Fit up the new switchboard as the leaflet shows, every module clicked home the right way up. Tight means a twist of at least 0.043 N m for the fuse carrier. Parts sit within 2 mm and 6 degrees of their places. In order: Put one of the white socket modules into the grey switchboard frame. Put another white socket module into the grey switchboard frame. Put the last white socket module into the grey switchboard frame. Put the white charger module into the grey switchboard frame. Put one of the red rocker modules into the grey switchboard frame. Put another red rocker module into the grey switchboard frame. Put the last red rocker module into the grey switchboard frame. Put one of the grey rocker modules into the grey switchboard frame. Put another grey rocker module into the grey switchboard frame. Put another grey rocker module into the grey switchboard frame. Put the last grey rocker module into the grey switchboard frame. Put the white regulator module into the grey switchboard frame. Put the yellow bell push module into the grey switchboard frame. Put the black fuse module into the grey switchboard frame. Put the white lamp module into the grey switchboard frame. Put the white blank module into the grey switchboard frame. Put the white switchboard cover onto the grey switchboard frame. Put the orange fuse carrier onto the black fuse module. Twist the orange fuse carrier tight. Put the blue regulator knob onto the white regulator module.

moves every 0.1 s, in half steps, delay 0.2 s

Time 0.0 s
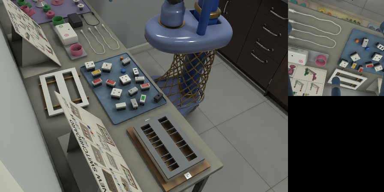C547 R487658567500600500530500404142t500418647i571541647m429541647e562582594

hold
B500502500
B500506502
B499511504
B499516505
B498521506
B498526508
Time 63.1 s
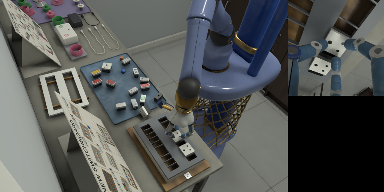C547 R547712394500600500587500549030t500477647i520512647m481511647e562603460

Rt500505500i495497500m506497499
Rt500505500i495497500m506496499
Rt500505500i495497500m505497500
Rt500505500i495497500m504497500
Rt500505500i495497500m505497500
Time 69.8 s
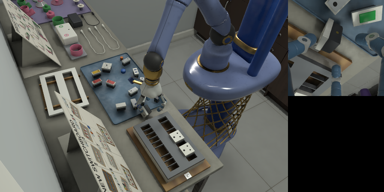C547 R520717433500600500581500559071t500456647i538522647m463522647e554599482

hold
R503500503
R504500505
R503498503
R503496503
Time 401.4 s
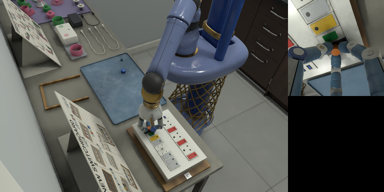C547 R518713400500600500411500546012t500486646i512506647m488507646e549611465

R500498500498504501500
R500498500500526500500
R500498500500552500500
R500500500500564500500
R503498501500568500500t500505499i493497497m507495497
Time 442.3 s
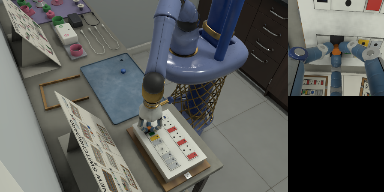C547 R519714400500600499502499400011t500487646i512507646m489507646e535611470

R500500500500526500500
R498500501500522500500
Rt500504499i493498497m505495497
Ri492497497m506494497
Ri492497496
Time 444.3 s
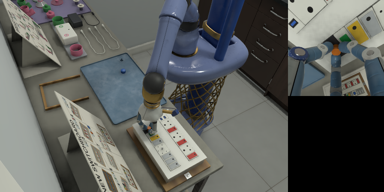C547 R519714400499600500435499424011t500486647i512507647m488507647e541610468

R499502503500526500500t500504498i494498497
R501502502500528500500m505496497
R500500500500528500500
R498500501500526500500i494497497m506495496
R500502500500526500500m505496497
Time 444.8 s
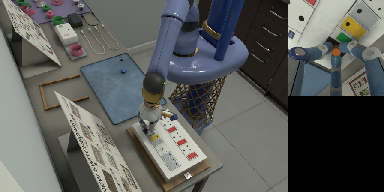C547 R519714400499600500417499444011t500486646i512507646m488507647e542610467

R500500500500526500500i495498498m504496498
R500500500500526500500
R500500500500526500500
R501502502500528500500
R501502502500528500500
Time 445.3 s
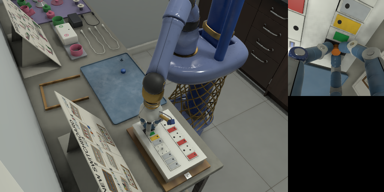C547 R519714400500600500406500466011t500486646i512507646m488507647e544610467

R500500500500526500500
R498500501500526500500i494497497m506496497
R500502500500526500500m505496497
R500502500500526500500i495498498
R500500500500526500500
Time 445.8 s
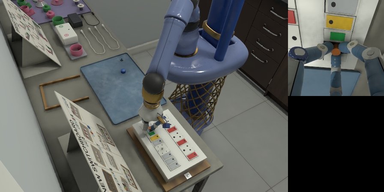C547 R519714400500600500400500492011t500486646i512507646m489507647e546610466

R501500502500528500500i494497497m506496497
R500500500500528500500i494497498m505496498
R500500500500526500500
R500502500500526500500i494498498m504496498
R500502500498526501500m504495497
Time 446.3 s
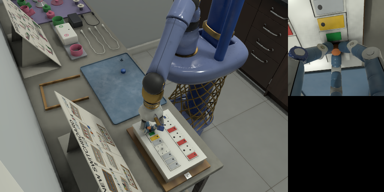C547 R518714400500600500402500519011t500486646i512506647m489507647e548611465

R500500500500526500500
R500500500500528500500t500505498i492499497m505494497
R500502500500528500500t500504498i493499497m504495497
R500500500500526500500i493500497
R500500500500526500500t500503499
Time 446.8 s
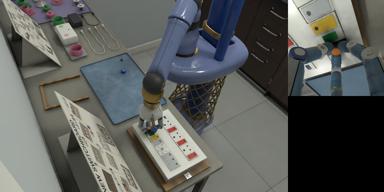C547 R518714400500600500410500543011t500486646i513505647m489507646e550611464

R500500500500526500500t500504499i491500497m504494498
R498502501500524500500i490500496m505494497
R498502501500516500500t500504498
R500500500500498500500
R500500500500494500500i489500496
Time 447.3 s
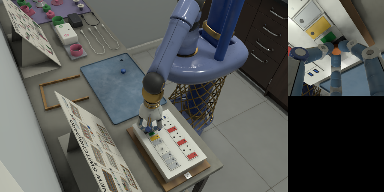C547 R519714401500600500422500563011t500487646i513505647m489506646e551611464

hold
hold
hold
hold
hold
hold
hold
hold
hold
hold
hold
hold
hold
hold
hold
Rt501503499m506496497
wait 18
Rt501502499i492499497m504497498
Rt500501499i498500499m501499499
Rt500499500i501500500m499500500
Rt500498500i501501500m499501500
Rt500498500i501502500m498501500
Rt500497500i502502500m498501500
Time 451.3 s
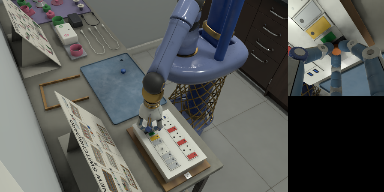C547 R519714400500600500421500561012t500487646i514505647m488507647e551611464

Rt500497501i502502500m498501500
Rt500496501i502502500
hold
R499496498t500496501i500501500
R498494496i496500500m503498500
Rt500498501i495499500m504497500
Rt500499501i495498500m505497500
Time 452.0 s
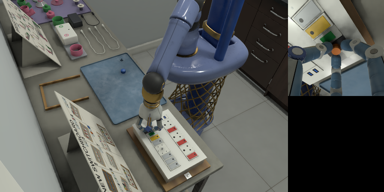C547 R518713401500600500421500562018t500484646i517508647m486509647e551611464

Ri495497499m500500499
Ri495497500
Rt500503499i496498498m506497497
Rt500507497i492496495m511494495
Rt500507497i492496494m512493495
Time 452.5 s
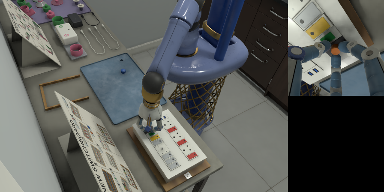C547 R518713400500600500421500562016t500481647i512506648m486508647e551611464

Ri492496495
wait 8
R502500499500504500500
R502500499500508500500
R502500499500508500500m511495495
R502500499500508500500
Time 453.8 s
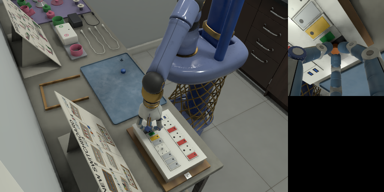C547 R518713400500600500422500563011t500485645i511506646m488507647e551611464

R502500499500510500500
R502500499500510500500i492497496
R502500499500510500500
R501500497500510500500m509493494
R501500497500508500500
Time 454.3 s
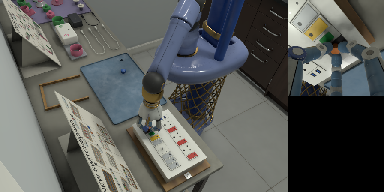C547 R518713400500600500428500569011t500485645i512506646m489507647e552611464

R502498499500508500500
R502500499500510500500
R499500498500510500500i491498496
R499500498500510500500
R499500498500510500500
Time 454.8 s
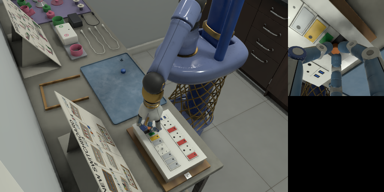C547 R518713400500600501434499575011t500485645i512506646m490507646e553611463

R500498500500510500500
R500498500500510500500i492498497
R500500500498508501500
R500500500498508501500
R499498498500510500500
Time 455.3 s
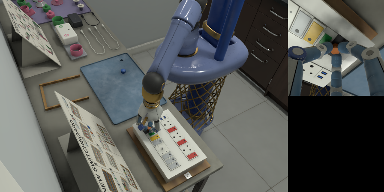C547 R518713400500600501441499581010t500485645i511506646m489507646e553611463

R499500498500510500500
R500500500500508500500m508492495
R502500499500508500500
R502500499500510500500m508491495
R500500500500510500500
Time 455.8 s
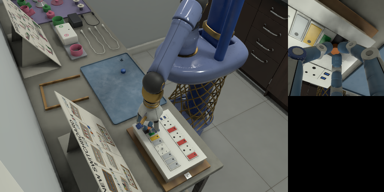C547 R518713400500600500448500585010t500485645i511506646m490508646e554611463

R499500498500506500500
R501500497500504500500
R502500499499504498500
Rm508490494
R500500500500502500500
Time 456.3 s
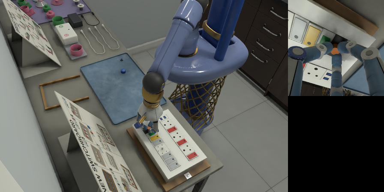C547 R518713400500600500454500589010t500485645i511505646m490508647e554612463

R502500499500504500500
R501500497500504500500
R501500497500504500500
hold
R500500500500502500500
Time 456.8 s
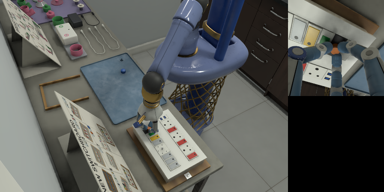C547 R518713401500600500456500590010t500485645i511505646m490508646e554612463

R500500500500504500500
Rt501504498i492499496m507489495
R501500497500502500500
R501500497500504500500
R500500500500500500500
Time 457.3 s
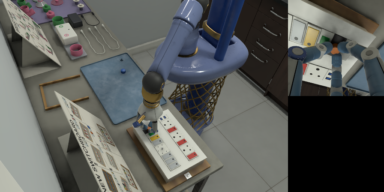C547 R518713401500600500459500591010t500485646i511505646m490507646e555611463

hold
hold
hold
hold
hold
hold
hold
hold
hold
hold
hold
hold
hold
Rt501504499i494499498
hold
hold
hold
hold
hold
hold
Rt501505498m506490495
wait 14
R500500500500504500500
R500500500500508500500t501505497i494498497
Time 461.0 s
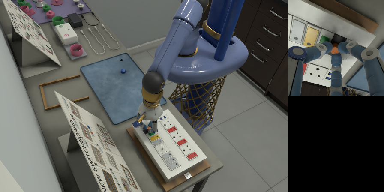C547 R518713401500600500459500591010t500485646i511506646m490507647e555611463

R500500500500510500500
R500500500500510500500
R500500500500508500500
R500500500500508500500
R500500500500510500500
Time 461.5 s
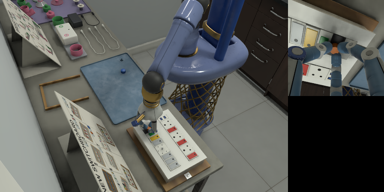C547 R518713401500600500465500594010t500484646i511505646m490507647e555611463

R499500498500510500500
hold
hold
hold
hold
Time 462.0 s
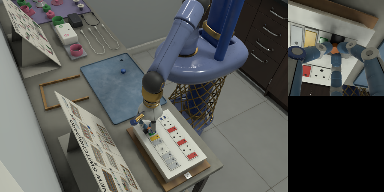C547 R518713401500600500472500596011t500484645i511505646m490508647e556612462

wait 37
Rt501505498i495498498
hold
Rt501504498i497499498m504494497
Rt500501500i499500500m501499500
Rt500499500i500501500m499500500
Rt500498500i501501500m498500500
Rt500498500i502501500
Rt500497500i502502500m498500500
Ri503502500m497501500
Rt500499500m497501499
Rt500501500
R501500502t500500501i503502500m496501500
R501500502500494500500i503502500
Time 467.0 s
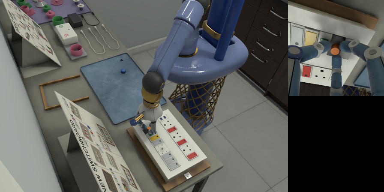C547 R518713401500600500472500596019t500481646i515508646m486509646e556612462

R500500500500476500500t500498500
R500500500500456500500t500499500
R500500500500434500500t500499500
R500500500500416500500
R500498500500410500500
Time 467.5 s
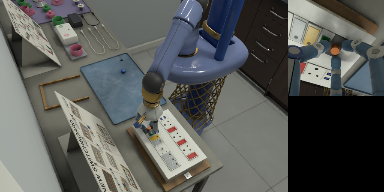C547 R518713401500600500449500586024t500480646i518510646m482510647e554611463

R500498500500414500500
R500500500500430500500
R500500500500448500500
R500500500499474498500
hold
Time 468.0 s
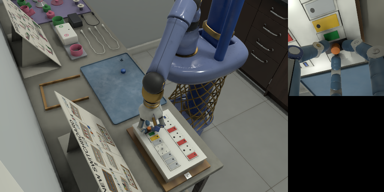C547 R518713400499600500404499528025t500480646i518510646m482510647e549610465

R498500501500500500500
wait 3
R501500502t500503500i497499500m504498500
Rt500505500i496498500
Rm505497500
Rt500505500i496498500m505497500
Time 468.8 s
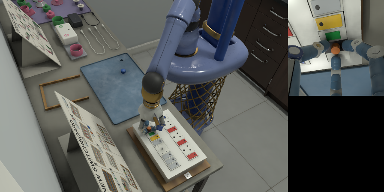C547 R518713400500600500402500521024t500480646i517510646m483510647e548610465

Rt500505500i496498500m505497500
Rt500499500i496498500m505497500
Rt500499500i501500500m505497500
Rt500505498i495497497m505497497
Rt500510496i491494495m509495494
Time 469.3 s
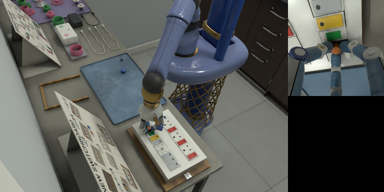C547 R518713400500600500402500521013t500485647i513508647m489507647e548610465

Rt500512495i488493494m510494493
Rt500509496i490494495m509495494
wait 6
R500498500500504500500
R500498500500508500500
R500498500500510500500
